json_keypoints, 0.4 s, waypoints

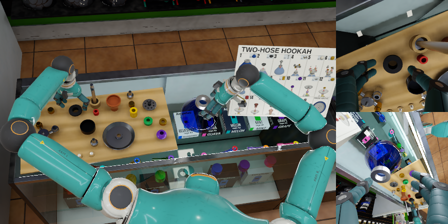R 463 33 170, 7 37 -93, -98 19 0, 84, tips 0 -51 146, 12 50 147, -12 50 146. L 395 539 58, 0 0 -100, 0 -100 0, 68, tips 0 43 146, 12 -42 146, -12 -42 146. Base. Camera -257 95 1190, 54 6 -84, 22 -97 7
{"right": {"points": [454.1, -10.9, 280.9, 514.0, 23.3, 169.7, 411.7, 43.0, 169.5], "thumb": [0.0, -51.3, 145.6], "index": [11.5, 50.2, 146.8], "middle": [-11.5, 49.8, 146.3]}, "left": {"points": [394.4, 538.6, 177.7, 394.6, 494.8, 57.5, 394.8, 583.3, 57.9], "thumb": [0.0, 43.4, 145.8], "index": [11.5, -42.1, 146.5], "middle": [-11.5, -42.1, 146.5]}, "base": [0.0, 0.0, 0.000]}

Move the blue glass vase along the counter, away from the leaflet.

{"right": {"points": [485.1, -3.9, 264.3, 547.2, 26.6, 153.1, 445.7, 52.6, 152.9], "thumb": [0.0, -51.8, 145.9], "index": [11.5, 49.9, 146.0], "middle": [-11.5, 50.3, 146.1]}, "left": {"points": [394.3, 538.5, 177.7, 394.5, 494.6, 57.6, 394.7, 583.4, 57.9], "thumb": [0.0, 43.8, 145.8], "index": [11.5, -42.3, 146.7], "middle": [-11.5, -42.3, 146.7]}, "base": [-0.2, 0.0, 0.000]}
